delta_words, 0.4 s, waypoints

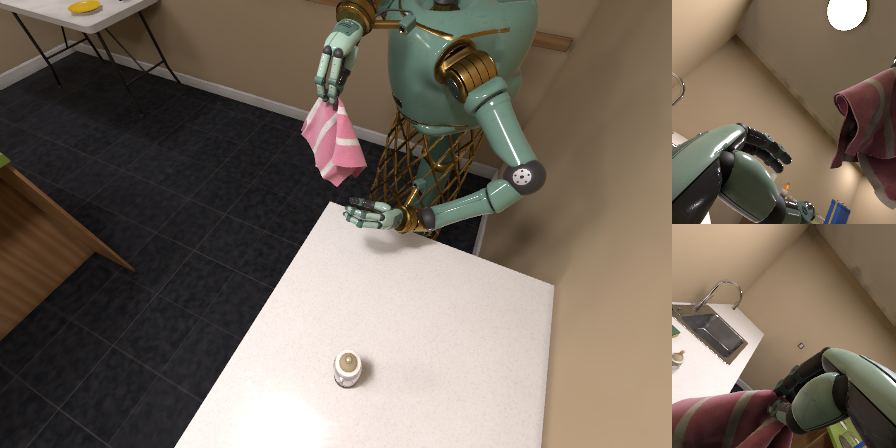R -5 301 469, -19 90 -38, -46 -43 -78, 0, tips 13 37 102, 18 47 105, 3 47 104. L 34 513 404, -94 -14 32, 22 46 86, 43, tips 13 -12 104, 18 -67 105, 4 -67 105. Camera 714, 0 82 57, 100 0 0

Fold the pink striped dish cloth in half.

R right 0 tipaway 0t502514494i499487495m500497498 L left 19 up 20 away 12 close 11t500497501i500503501m500503500
